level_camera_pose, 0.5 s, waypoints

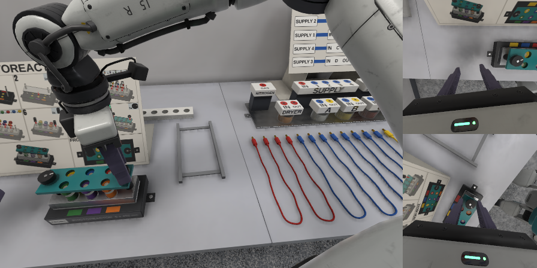R -170 323 241, 0 100 0, 46 0 -89, 42. L -442 340 181, 0 100 1, 97 0 26, 60. Base. Head -25 43. Camera 449, 0 68 74, 100 0 0
R458581310500600500546500411042 L389585295500600501597500526060 B500500500 E500500

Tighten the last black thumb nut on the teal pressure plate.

R458581310500600500592500461037
